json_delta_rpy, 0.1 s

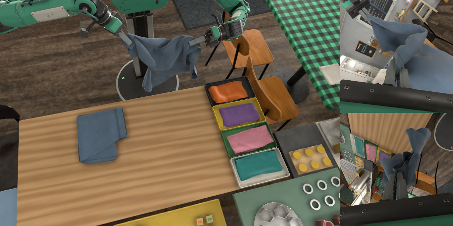R 480 -128 567, 18 48 -86, -82 -40 -40, 4. L 472 154 469, 7 -98 -17, -38 13 -92, 5. Base. Camera 1132 -151 1293, -39 13 -91, 26 97 3

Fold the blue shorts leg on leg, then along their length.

{"right": {"position": {"x": 1.1, "y": -4.6, "z": -6.3}, "rotation": {"roll": 2.1, "pitch": 1.5, "yaw": -1.3}, "grip": 0.01}, "left": {"position": {"x": 0.9, "y": 0.9, "z": 9.5}, "rotation": {"roll": 1.1, "pitch": -3.8, "yaw": -0.9}, "grip": 0.00}}
